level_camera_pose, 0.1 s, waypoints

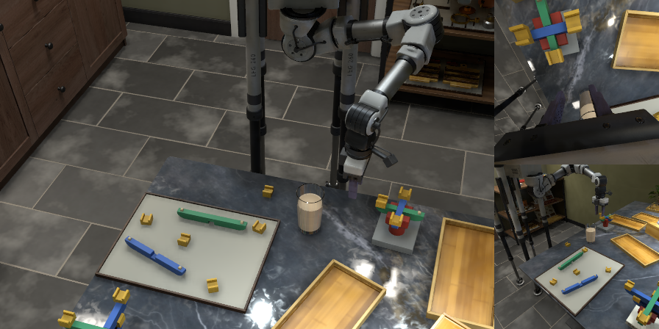R 232 1179 1186, 0 100 0, -38 0 -93, 46. Base. Camera 1358, -3 68 74, 100 4 0
R558795546500600500462500407046 B500500500

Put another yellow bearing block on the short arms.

R544794546500600500462500408046
